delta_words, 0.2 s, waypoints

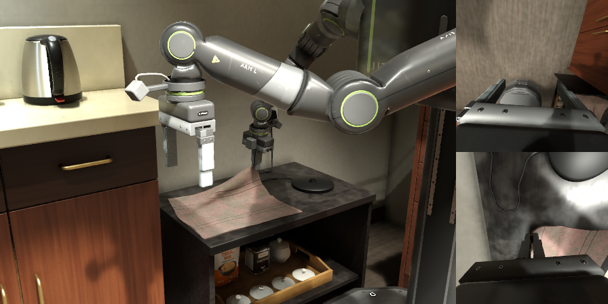R 97 530 1533, -6 99 9, 67 11 -74, 5. L -70 257 730, 0 100 0, -56 0 83, 110. Camera 1083, 0 30 95, 100 0 0

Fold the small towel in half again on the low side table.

R right 9 up 15 near 21 tipaway 4 ccw 7 tipright 1 close 1 L right 1 tipaway 0
